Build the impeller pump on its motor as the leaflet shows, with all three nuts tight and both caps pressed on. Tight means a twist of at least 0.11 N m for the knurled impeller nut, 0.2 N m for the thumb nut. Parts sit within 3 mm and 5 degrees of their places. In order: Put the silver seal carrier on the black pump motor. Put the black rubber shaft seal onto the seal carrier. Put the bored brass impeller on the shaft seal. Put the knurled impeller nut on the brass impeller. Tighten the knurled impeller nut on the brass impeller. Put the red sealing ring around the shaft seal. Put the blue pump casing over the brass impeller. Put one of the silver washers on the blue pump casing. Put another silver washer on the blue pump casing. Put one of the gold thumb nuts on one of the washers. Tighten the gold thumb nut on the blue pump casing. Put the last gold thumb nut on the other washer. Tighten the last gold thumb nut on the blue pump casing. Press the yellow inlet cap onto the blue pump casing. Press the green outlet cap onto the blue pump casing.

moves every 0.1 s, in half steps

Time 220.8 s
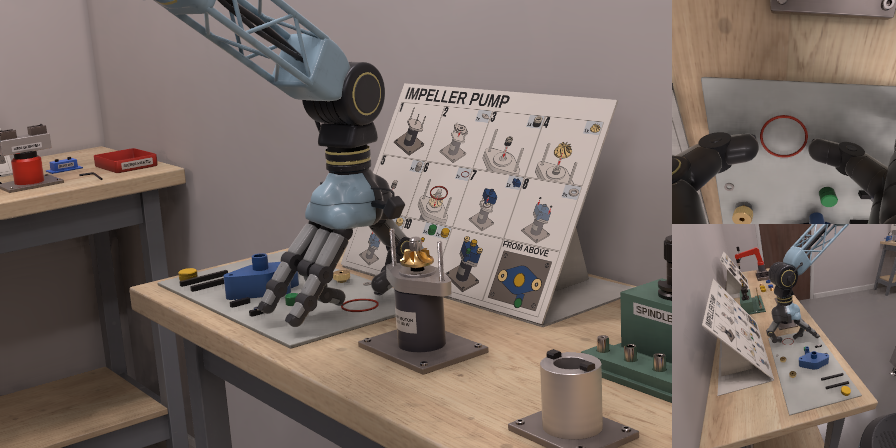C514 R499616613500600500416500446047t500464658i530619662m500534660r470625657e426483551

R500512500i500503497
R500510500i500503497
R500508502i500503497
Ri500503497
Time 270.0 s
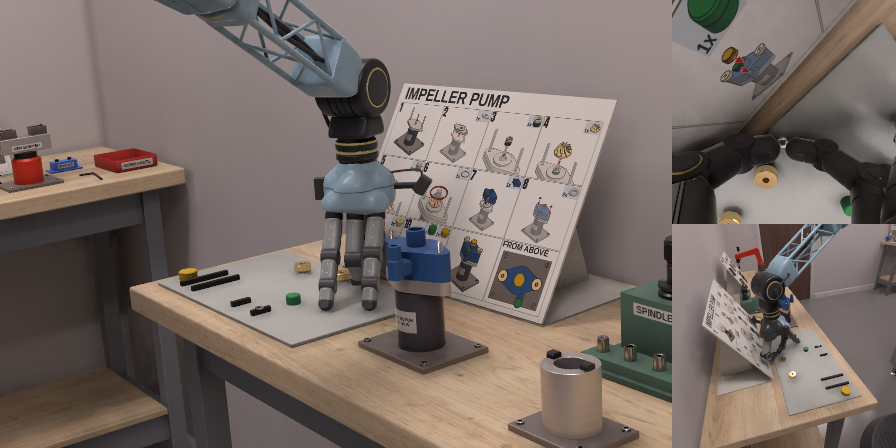C514 R502617637499600499474499403004t500484658i530612667m500512660r470611668e437489563

R500484502i500492505r500497502
R500484500i500492505
R502486500i500492504m500492495e493500491
R502490500
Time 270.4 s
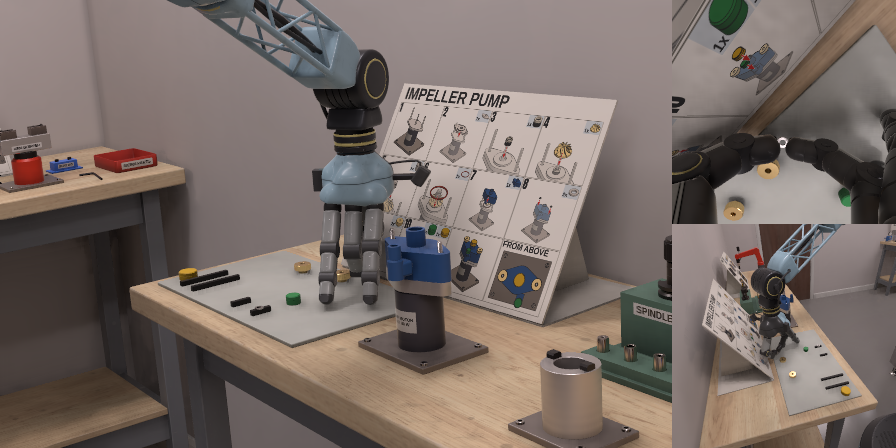C514 R502614638500600500474500403004t500484658i530602673m500512661r470605672e436488562

hold
Ri500496502
hold
hold
R499486492
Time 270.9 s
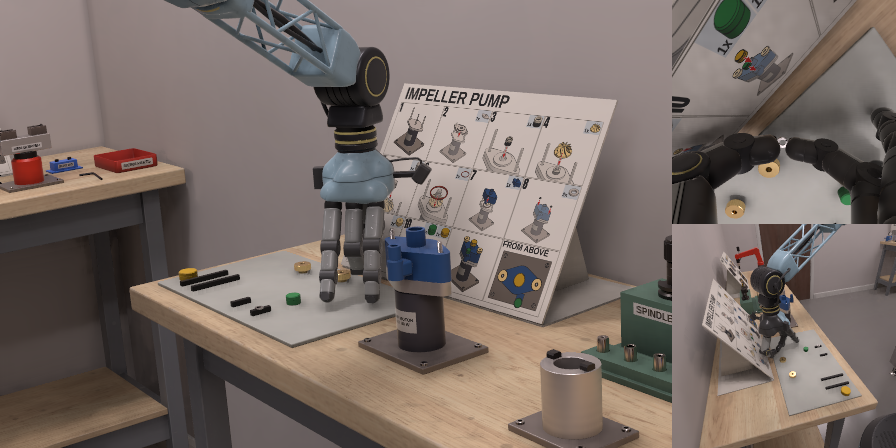C514 R503614638500600500474500404004t500484658i530596676m500512660r470605672e436488562

R499470486
R498456478
R498450476
R497448470500504500500
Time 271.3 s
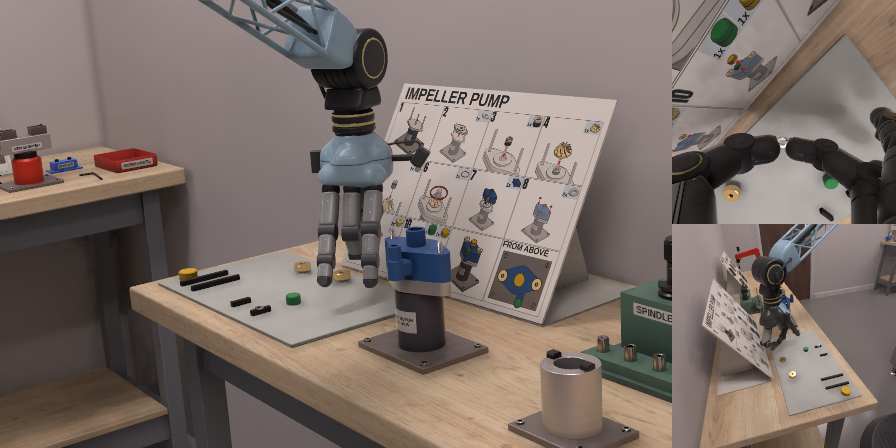C514 R502606634500600500474500404004t500484658i530596676m500512660r470605672e432482559

R498454464500508500500
R502460456500516500500
R505464453502522502500
R507464451500524502500
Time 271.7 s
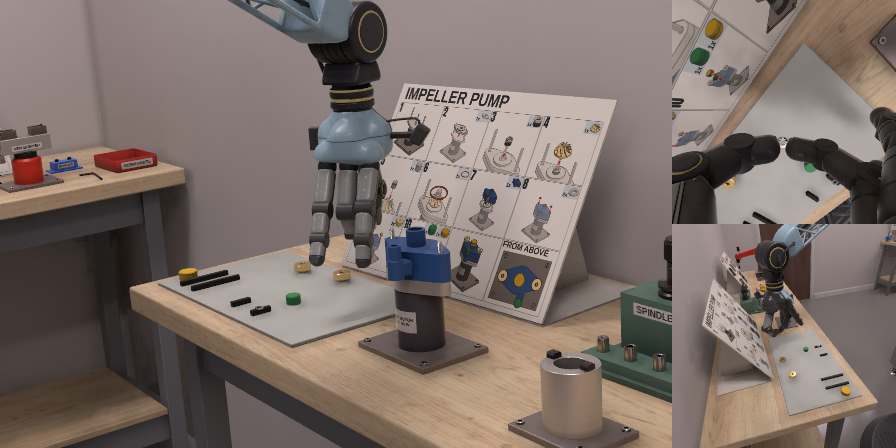C514 R503597625500600500463500407004t500484658i530596676m500512660r470605672e427476554

R507464451500526500500
R507464451500526500500e474482478
R505464449500526500500
R507466449500526500500
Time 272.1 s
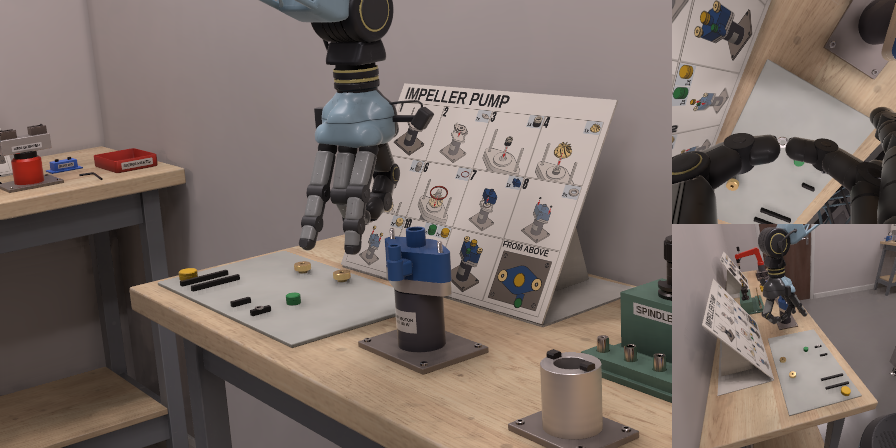C514 R504589614500600500447500416004t500484658i530596676m500512660r470605672e421471550

R507466451500524500500
R507468451500524502500
R507466449500526500500
R507466449498526500500
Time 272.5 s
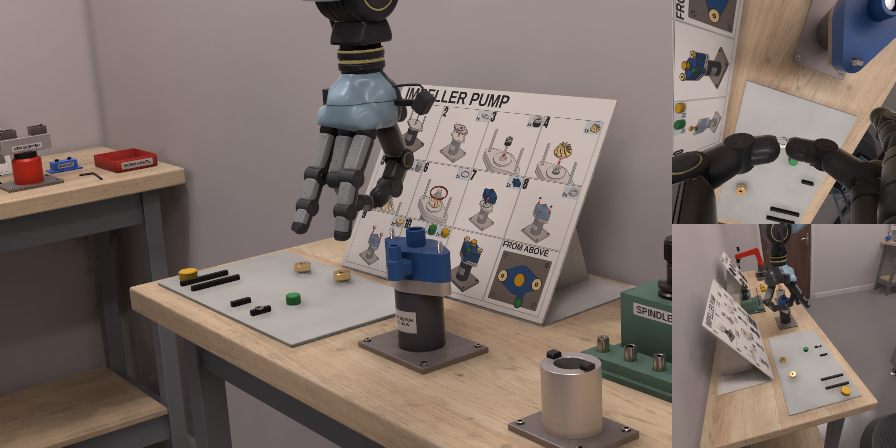C514 R506582604500600501432501427004t500484658i530596676m500512660r470605672e416467546

R505468451498524500500
R507478449500520500500
R511486445500518500500
R512494441500516500500e486510485
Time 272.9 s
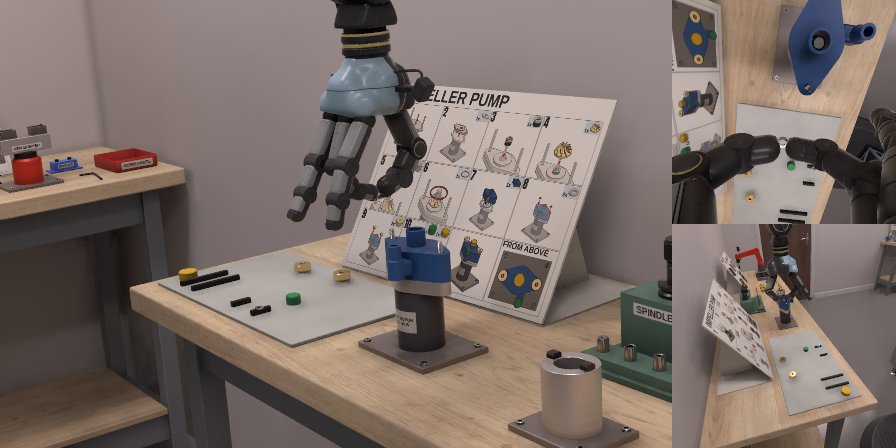C514 R507577593500600500421500439004t500484658i530596676m500512660r470605672e412463544

R513500444500512500500
R509508447500510500500
R508512457498508500500
R504518476
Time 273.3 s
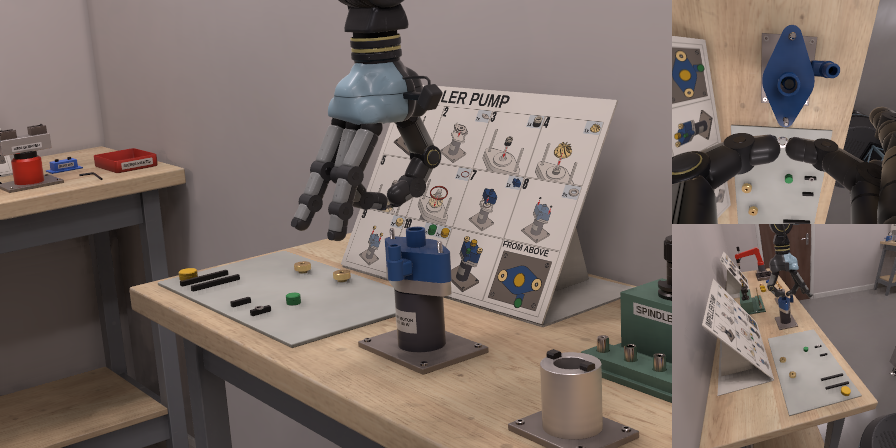C514 R510578582500600500416500445004t500484658i530596676m500512660r470605672e410466541

R501520494500502500500
R498514500
hold
R500500500
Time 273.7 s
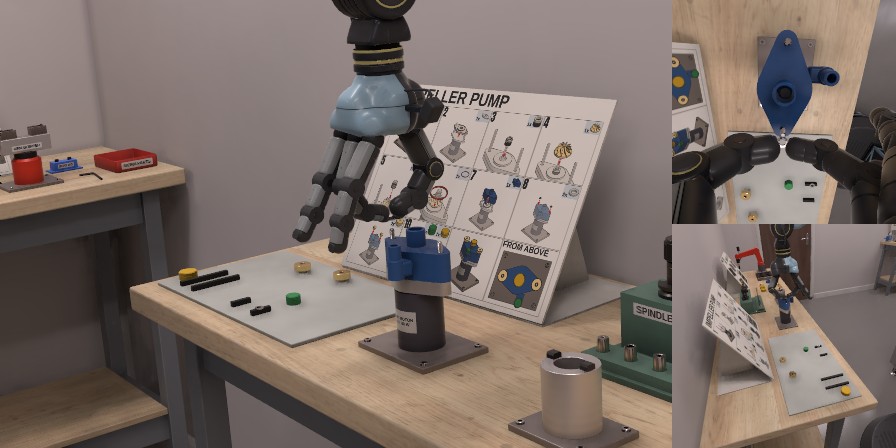C514 R510581581500600500416500446004t500484658i530596676m500512660r470605672e410468541

hold
hold
R500504500
R500508498
R502510498
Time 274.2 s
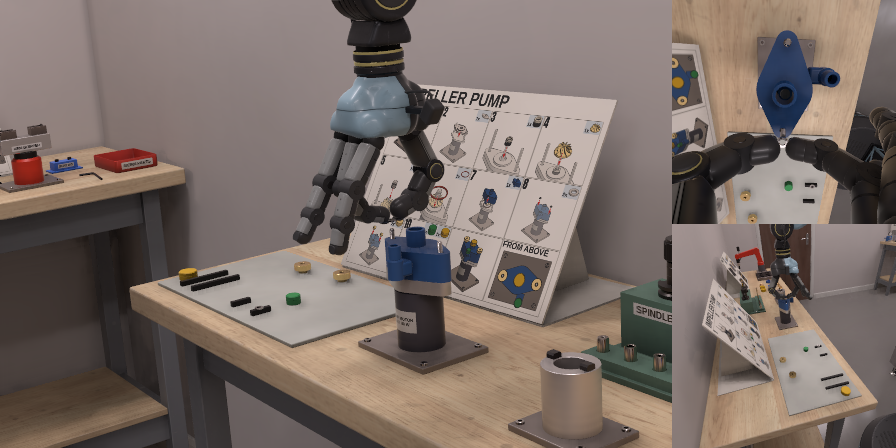C514 R510582581500600500416500446004t500484658i530596676m500512660r470605672e410468541

R502510500
R500506502
hold
hold
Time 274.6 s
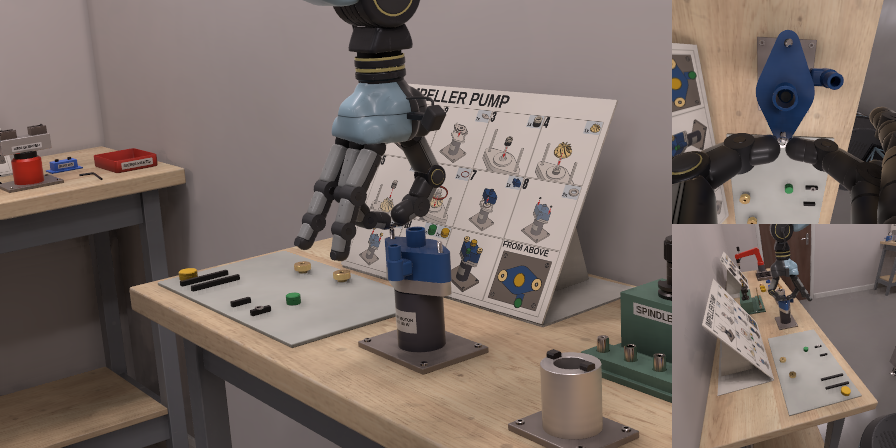C514 R510583581500600500416500446004t500484658i530596676m500512660r470605672e411469541

hold
R500502500
hold
R500504500
hold
